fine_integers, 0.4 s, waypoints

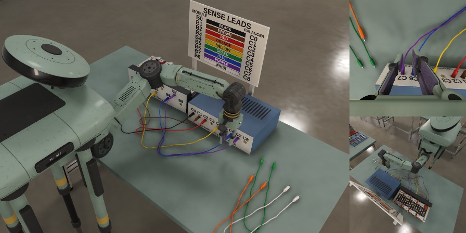R 639 -347 102, 0 1 -100, -9 100 1, 22. Base. Camera -273 -847 1138, 56 49 -67, 66 -75 0
63949,-34701,10151,-1367,31377,87,2230,0,0,0

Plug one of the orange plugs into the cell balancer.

59313,-49831,7345,-2319,31289,57,2230,-7,-3,-3
